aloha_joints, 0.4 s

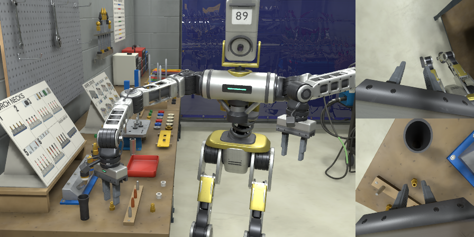R joints 82 34 -92 47 -90 81 35, 585 -329 40, 0 0 -100, -37 -93 0, 34. L joints 126 54 -121 119 -72 80 30, 375 223 183, 0 0 -100, -46 -89 0, 47. Torso joints 378. Base. Camera 1493 156 618, -92 -27 -29, -28 96 1
[2.207, 0.949, -2.115, 2.083, -1.260, 1.396, 0.526, 0.43, 1.431, 0.601, -1.610, 0.826, -1.576, 1.406, 0.610, 0.31, 0.378, 0.000, 0.000, 0.000]

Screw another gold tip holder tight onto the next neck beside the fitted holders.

[2.207, 0.948, -2.115, 2.084, -1.260, 1.396, 0.527, 0.43, 1.387, 0.576, -1.611, 0.777, -1.579, 1.362, 0.579, 0.31, 0.378, 0.000, 0.000, 0.000]
